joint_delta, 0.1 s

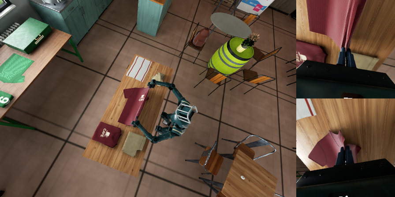R joints 98 32 -84 54 -92 96 -71, 621 -282 974, 11 0 -99, -99 -5 -11, 4. L joints 105 44 -96 65 95 -93 -66, 585 344 975, 11 1 -99, -99 -6 -11, 4. Torso joints 302. Base. Camera 549 603 2724, 1 -37 -93, -91 -39 15

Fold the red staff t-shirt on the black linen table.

R525482504465493504482497 L525481499462504492481498 T504 B500500500
